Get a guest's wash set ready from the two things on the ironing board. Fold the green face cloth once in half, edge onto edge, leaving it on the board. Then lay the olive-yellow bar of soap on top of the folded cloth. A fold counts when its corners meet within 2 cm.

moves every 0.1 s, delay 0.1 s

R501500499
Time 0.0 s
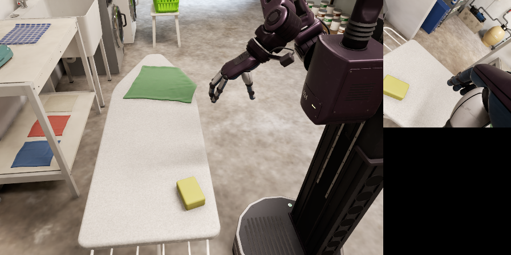C540 R527601402500600500400500491081t513490603i518589604m503590605r489590602l476588586e553536469

Rm500499500
Ri498500500m500484499r500491501l500498501
Ri496500500m500463488r500464495l502480506
Ri496500500m501454468r502447472l505455497
Rm502466464r502458456l506449473
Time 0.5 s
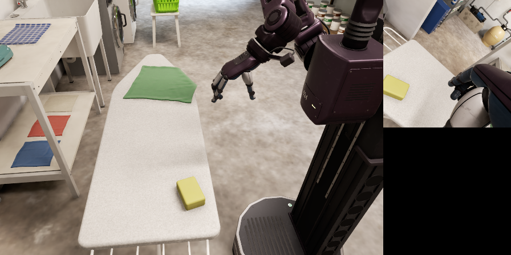C540 R527601401500600500400500491072t513490603i515589604m503560598r489564601l478574591e553536469

Rm501486474r502482464l503470461
Rl502491469
Rm500499494l500500489
Rr500500496l500500496
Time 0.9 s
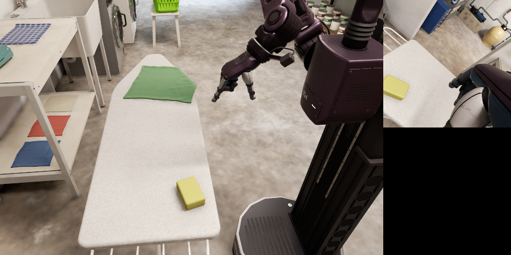C540 R527601401500600500400500491060t513489603i513588604m505537566r491533560l482533554e553536469

R497503506r500500498l500500498
R492507515500501500500r500500498
R485513528500502500500
R480518539500503500500
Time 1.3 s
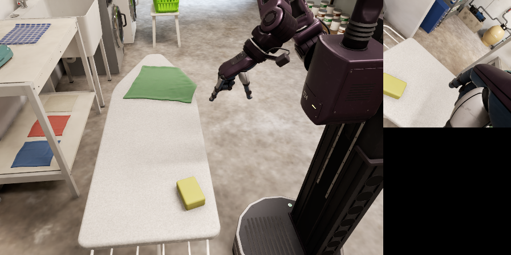C540 R525603405500600500400500491060t513489603i513588604m505536563r492533556l482532550e552536471

R477521545500503500500
R476522547500503501500e494513538
R476522547501503501500e496515538
R476522547501503501500e497518538
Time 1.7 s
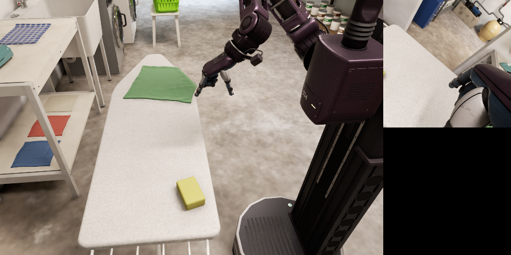C540 R515611424500600499400500495060t513489603i513588604m505536563r492533556l482532550e548541486

R476523546501503500500e497521538
R476523547500504500500e498524540
R476523547500504500500e498533543
R476522547500503501500e500537543
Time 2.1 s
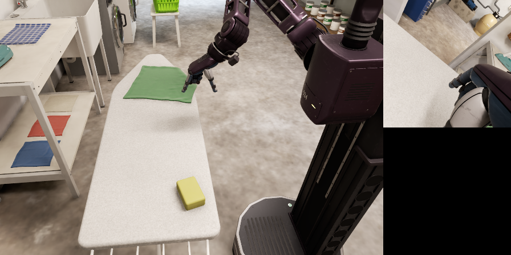C540 R505621443500600499400500500060t513489603i513588604m505536563r492533556l482532550e547550502

R475522547501503501500e502541541
R476522547501503501500e506541538
R476523548501504501500e509539534
R476522546500503501500e511535529
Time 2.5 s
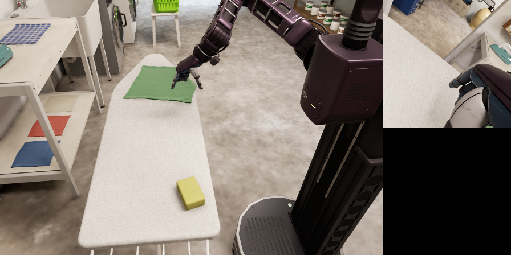C540 R495630463500600500400500504060t513489603i513588604m505536563r492533556l482532550e548566519

R476522547500503501500e511533524
R476522547500503501500e511533521
R475522548501504501500e510529517
R476522547501504501500e507522511
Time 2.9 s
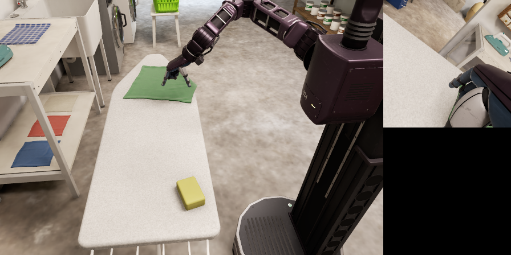C540 R485639482499600500400499509060t513489603i513588604m505536563r492533556l482532550e552579529

R476523547500503501500e505515507
R476522546500503501500
R476521545500503501500
R477520543500503501500
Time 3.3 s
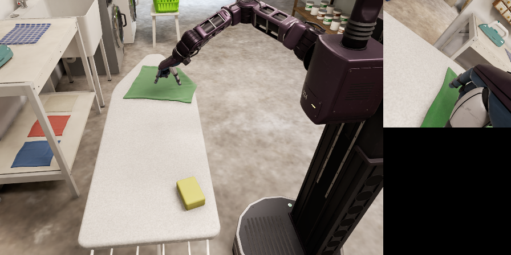C540 R476648500499600500401499513060t513489603i513588604m505536563r492533556l482532550e555586533

R480516536500503501500
R486511525e496510498
R492506514e497510499
R497502505
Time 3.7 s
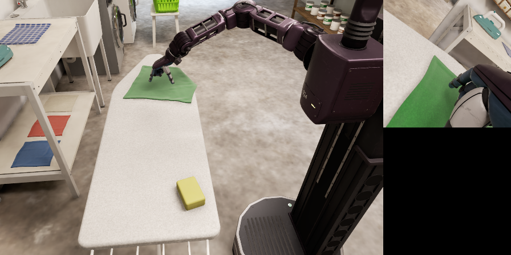C540 R467655516499600500401499516060t513489603i513588604m505536563r492533556l482532550e553590532

hold
hold
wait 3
R502499498
R502498498
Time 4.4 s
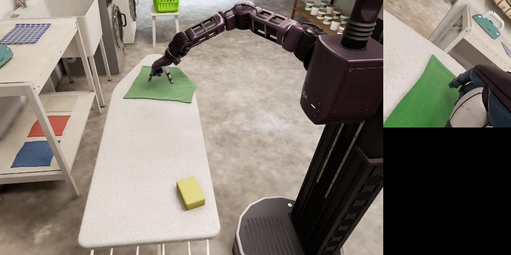C540 R467656517498600500401498516060t513489603i513588604m505536563r492533556l482532550e553592532

hold
hold
hold
R498508494
R496516489
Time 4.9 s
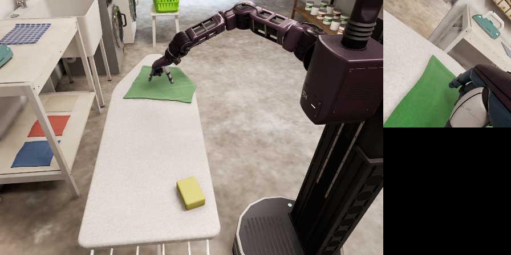C540 R467655516498600500401498516060t513489603i513588604m505536563r492533556l482532550e553592532

R495522486
R495522487
R497521491
R498516495
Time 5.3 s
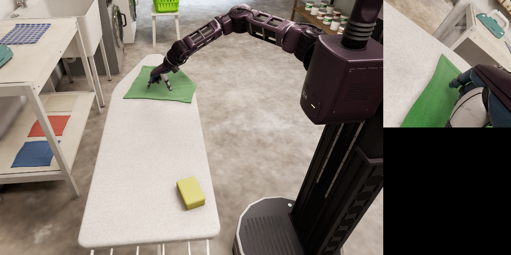C540 R465663512498600500401498516060t513489603i513588604m505536563r492533556l482532550e548595529

R500509497
R501503499
hold
hold
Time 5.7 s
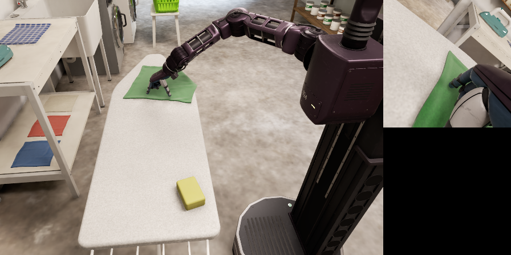C540 R464668511498600500401498516060t513489603i513588604m505536563r492533556l482532550e547597527

hold
R502504499
R504509500
R504511500
R502509500
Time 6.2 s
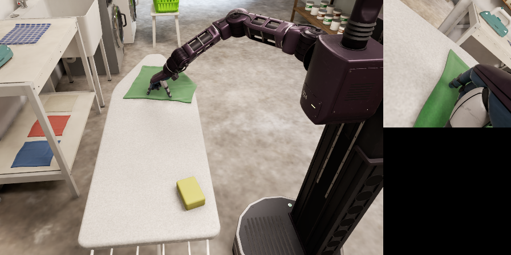C540 R465669511498600500401498516060t513489603i513588604m505536563r492533556l482532550e547598527

R502507499
Ri499502499
hold
hold
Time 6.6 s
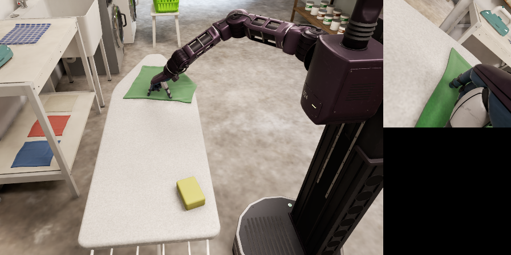C540 R465671511498600500401498516060t512490603i513588604m505536563r492533556l482532550e546598527

R502505501
R502503499
R501503491t501500500
R500503482t502499500i501502499
R499503471
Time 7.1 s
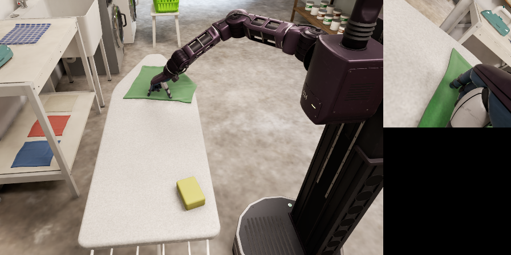C540 R465671510499600500401499516059t510490603i512588604m505536563r492533556l482532550e546598527

R498502463500499501500t507500500
R497502460500498501500t508501501i502503499
R497503460t508501501
R498503461t508502501i502505498e485501483
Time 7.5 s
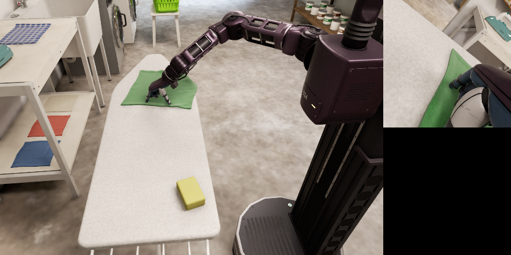C540 R464671496498600500401498515061t510488602i512587604m505536563r492533556l482532550e543599523

R498502461500499500500e486499482
R498502460500498500500t509503501
R497503460t509503501
R498503461500499501500
